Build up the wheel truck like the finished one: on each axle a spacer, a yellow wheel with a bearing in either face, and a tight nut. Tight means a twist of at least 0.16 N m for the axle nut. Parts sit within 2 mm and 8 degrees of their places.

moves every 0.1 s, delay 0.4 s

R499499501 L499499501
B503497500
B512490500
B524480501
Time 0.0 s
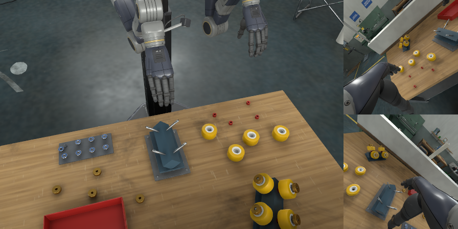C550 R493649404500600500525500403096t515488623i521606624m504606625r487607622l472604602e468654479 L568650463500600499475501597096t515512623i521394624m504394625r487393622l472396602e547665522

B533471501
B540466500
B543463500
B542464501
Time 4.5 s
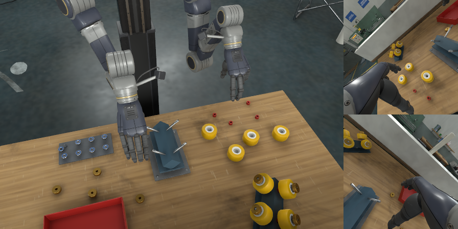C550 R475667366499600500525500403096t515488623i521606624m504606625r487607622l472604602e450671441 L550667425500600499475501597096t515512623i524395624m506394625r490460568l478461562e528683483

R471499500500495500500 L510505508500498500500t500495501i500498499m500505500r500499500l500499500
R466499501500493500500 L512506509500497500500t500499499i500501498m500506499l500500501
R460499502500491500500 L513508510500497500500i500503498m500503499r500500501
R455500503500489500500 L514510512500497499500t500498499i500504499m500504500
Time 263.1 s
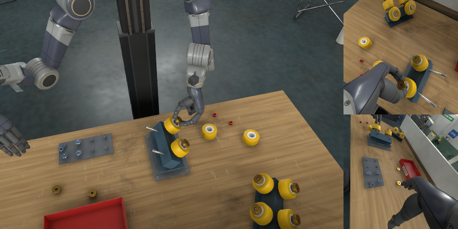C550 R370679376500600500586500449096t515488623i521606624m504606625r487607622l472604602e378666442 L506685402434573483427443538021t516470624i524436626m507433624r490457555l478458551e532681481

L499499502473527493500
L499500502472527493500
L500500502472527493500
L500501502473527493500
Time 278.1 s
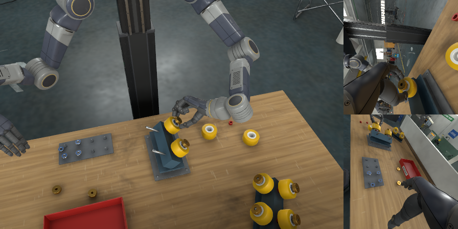C550 R370679376500600500586500449096t515488623i521606624m504606625r487607622l472604602e378666442 L505686402431570483543520412036t514479624i524428625m506427625r490461565l478461559e565658460

L500499502533466509500
L500499502534466509500
L501499502534466509500
L501499502533466508500e467520542
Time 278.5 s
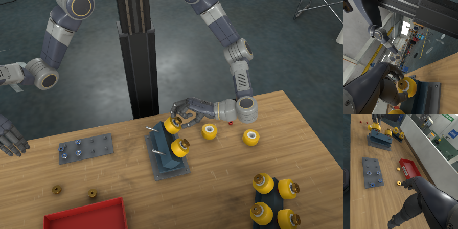C550 R370679376500600500586500449096t515488623i521606624m504606625r487607622l472604602e378666442 L505686402431570482568556453036t514479624i524428625m506427625r490460566l478461559e564665470

L500500502533466508500
L499500502532467508500
L499498501526474507500e449511516
L501498500519481505500e462506507
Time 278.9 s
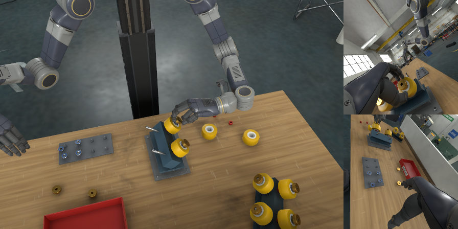C550 R370679376500600500586500449096t515488623i521606624m504606625r487607622l472604602e378666442 L506686402431570482562570534036t514479624i524428625m506427625r490460566l478461559e550678495

L502500500515484504500e483502508
L502500501514485504500e508497515
L502500503516484504500e524494518
L500500503521479505500e524493515
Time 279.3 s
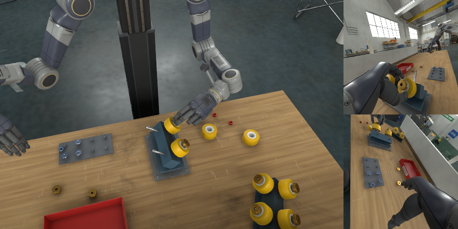C550 R370679376500600500586500449096t515488623i521606624m504606625r487607622l472604602e378666442 L505685402431570482529550582036t514479624i524428625m506427625r490460566l478461559e528683503

L499500502526475507500
L499499501527473508500e497502494
L500499500528471507500e491505484
L501498500525473506500e476507476
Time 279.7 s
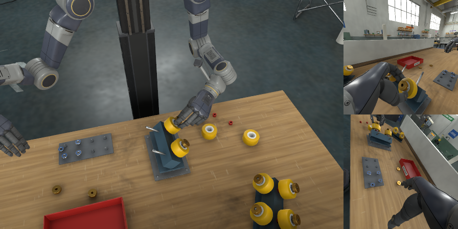C550 R370679376500600500586500449096t515488623i521606624m504606625r487607622l472604602e378666442 L506686402432571482503528596036t514479624i524428625m506427625r490460566l478461559e535681510

L502498500517481504500
L501501501512487503500
L499502503511490503500
L499501503511491503500
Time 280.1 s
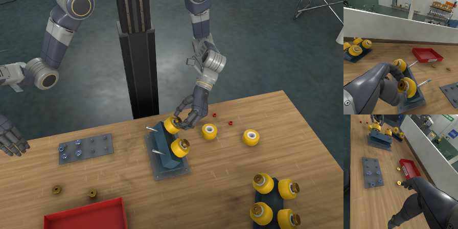C550 R370679376500600500586500449096t515488623i521606624m504606625r487607622l472604602e378666442 L505685402432571482462487592036t514479624i524428625m506427625r490460566l478461559e530683504

L500500502510491502500
L501501501509491502500
L501501501512488503500e468488478
L501500501518482504500e450477466
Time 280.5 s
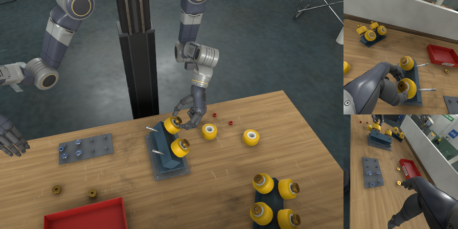C550 R370679376500600500586500449096t515488623i521606624m504606625r487607622l472604602e378666442 L505685402431570481446468578036t514479624i524428625m506427625r490460566l478461559e506683495

L500499501520480505500e449470462
L499499501516484504500e463473470
L500499501510490502500e475479481
hold
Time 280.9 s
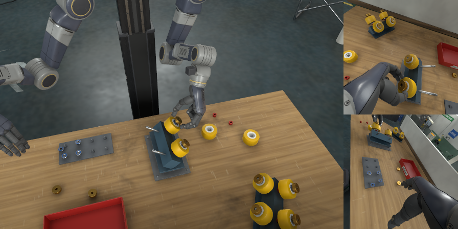C550 R370679376500600500586500449096t515488623i521606624m504606625r487607622l472604602e378666442 L505686402431571482437455563036t514479624i524428625m506427625r490460566l478461559e496680488

hold
hold
L500500501500500500500t501496500i500503500m500504500
L500500501
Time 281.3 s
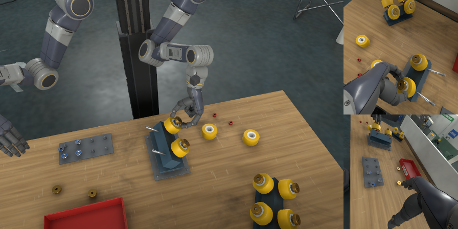C550 R370679376500600500586500449096t515488623i521606624m504606625r487607622l472604602e378666442 L505685402432571482428439534036t514479624i524428625m506427625r490460566l478461559e478668475

Lm500504500
Lt500497500i500503500m500504500
Lm500504500
Lt500497500i500503500m500504500
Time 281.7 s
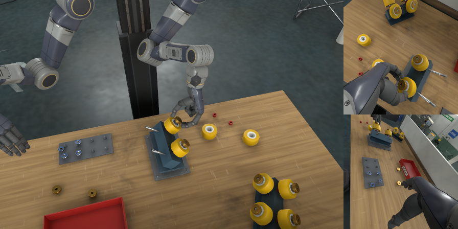C550 R370679376500600500586500449096t515488623i521606624m504606625r487607622l472604602e378666442 L505685402432571482428439533033t515477624i524429625m506429625r490460566l478461559e478668475

Li500503501m500499500
Lt500500501i500503501
L500500501499501500500t500502500i500504500e497498500
L501500501496504499500t500501500i500501500m500501500e494496502
L501499502495506498500t500495499i499503499m500503499e493496503
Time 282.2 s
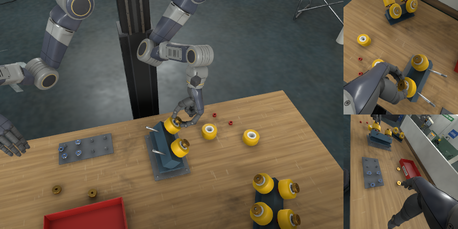C550 R370679376500600500586500449096t515488623i521606624m504606625r487607622l472604602e378666442 L505685402432571482428439533025t515473624i524433625m506433626r490460566l478461559e478668475

Lt501491499i499504499m500504499r500500497l501500497
L501499501498501500500
L501499501t500492498i499506498m500504499r500500497
Lt500490497m500505498r500500497l501500498
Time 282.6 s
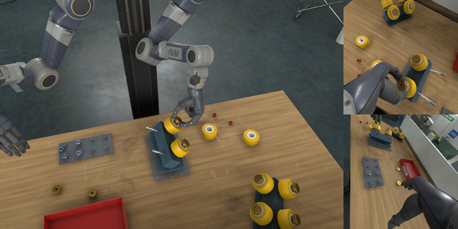C550 R370679376500600500586500449096t515488623i521606624m504606625r487607622l472604602e378666442 L505686402432571482429441538026t515475624i524435626m506432625r490460566l478461559e477667476

L501500501497503499500i499507498l500500498
L501500501489511497500t501490497r500500497l500500498
L501499502482519496500m500504499r500500497l500500498
L501499502477524494500l500499498
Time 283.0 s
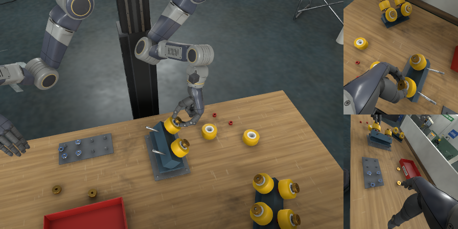C550 R370679376500600500586500449096t515488623i521606624m504606625r487607622l472604602e378666442 L505685402432571482429443541023t515472624i523435625m506433625r490460562l479461556e476667477

L501499502474526494500t500489497r500499497l500499498
L501499502473526494500t500487497i499507498m500505499l500499498
L502499501473526494500t500485496i499508498m500506498e524512520
L502499501474527493500i499509498r500499499l500499499
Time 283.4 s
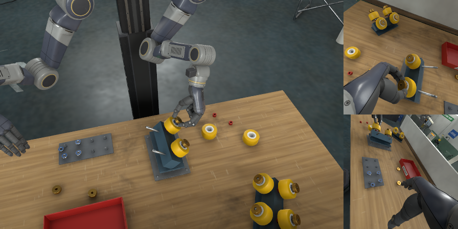C550 R370679376500600500586500449096t515488623i521606624m504606625r487607622l472604602e378666442 L505686402432571483438456565022t516472624i523436625m506434625r490460559l479461554e480671482

L501500501473527493500
L502500501473527494500t500484495r500498499e527509504
L502501501474526494500
L502501501474526494500
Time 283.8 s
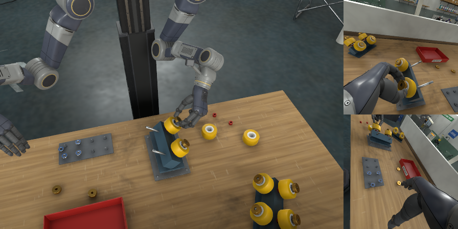C550 R370679376500600500586500449096t515488623i521606624m504606625r487607622l472604602e378666442 L505685402432571482475500597022t515472624i523436625m506435625r490459557l478459551e494679495

L502501502473527494500e581506516
L502502502474527494500
L502502501474527494500
L502501501474527494500
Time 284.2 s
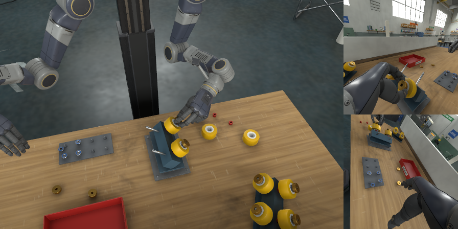C550 R370679376500600500586500449096t515488623i521606624m504606625r487607622l472604602e378666442 L505685402432571482517540590022t515473624i524437626m506435625r490457556l478459551e512683498

L502501500474527494500
L502501500473527494500
L502501501473526493500
L502501501474526493500
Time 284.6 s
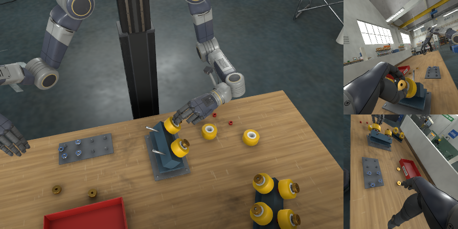C550 R370679376500600500586500449096t515488623i521606624m504606625r487607622l472604602e378666442 L505686402431570482549564559021t516472624i524436626m506435625r490457556l478459551e539681499

L501501501474527493500e522479463
L501501501474527493500e521476463
L501501501474527493500
L501501501474527493500
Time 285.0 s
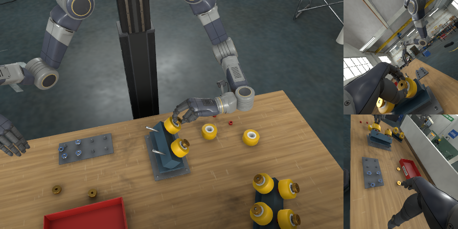C550 R370679376500600500586500449096t515488623i521606624m504606625r487607622l472604602e378666442 L505686402431570482571570498021t516471624i524436626m506435625r490457556l478459551e557673483

L501501500474527492500
L501500500474527492500e506478471
L501500501475526493500t498486496i499510497r499499500
L501501501477524493500
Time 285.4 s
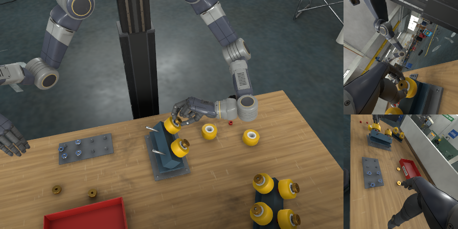C550 R370679376500600500586500449096t515488623i521606624m504606625r487607622l472604602e378666442 L505686402430569482565551444021t516471624i524436626m506435625r490457556l478459551e564664468

L501501501481520494500
L501500502487513496500
L501500502493508497500
L502501502497504498500
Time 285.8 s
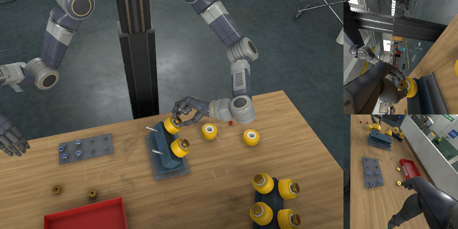C550 R370679376500600500586500449096t515488623i521606624m504606625r487607622l472604602e378666442 L505686402430569483539517410021t516471624i525435626m506434625r490457556l478459551e566656458

hold
hold
Lt499488497i498508497m500505498
Lt500495499i499503499m500502499
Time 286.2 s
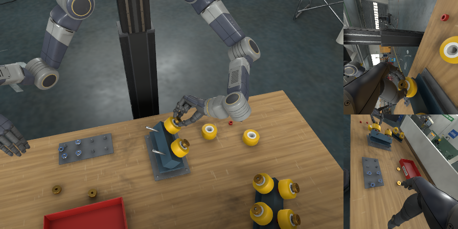C550 R370679376500600500586500449096t515488623i521606624m504606625r487607622l472604602e378666442 L505685402430570483526503404021t516471624i525435626m506434625r490457556l478459551e566654456

L501500501t501500500i500499500m500499500
Lt501502500i500498500m500498500
Lt500503500i500497500m500497500
Lt500504500i500496500m500496500
